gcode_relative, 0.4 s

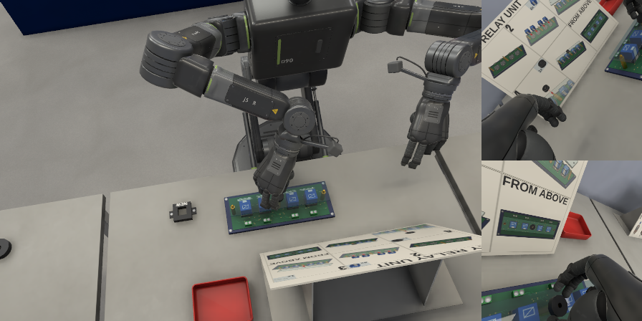R 517 -148 71, -1 0 -100, 74 -67 -1, 32, tips 14 23 124, 24 70 125, 6 70 125, -10 41 63, -21 40 57. L 472 185 121, 0 -1 -100, -91 42 -1, 67, tips 15 -6 124, 24 -88 125, 7 -88 126, -10 -40 66, -21 -39 60. Base. Camera 940 -234 923, -54 1 -84, 14 99 -8

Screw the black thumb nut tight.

T1 G91 G1 X-0.7 Y-0.6 Z-0.2 A0.2 B0.2 C45.8 S31.9
T1 M100 (ring) 0.1 -0.1 2.6
T1 M100 (little) -0.4 0.0 1.2
T2 G91 G1 X0.1 Y-0.8 Z0.1 A0.0 B0.0 C0.0 S67.5
